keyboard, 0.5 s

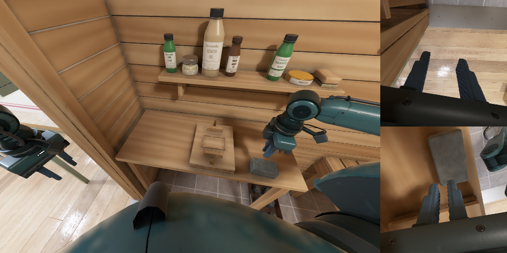R 279 407 266, -1 100 0, -27 -1 -96, 13. L -391 386 188, 0 100 0, -36 0 -93, 39. Base. Head -12 46. Camera 515, 0 72 70, 100 0 0

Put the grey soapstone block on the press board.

R> d12 f8 s12 z64
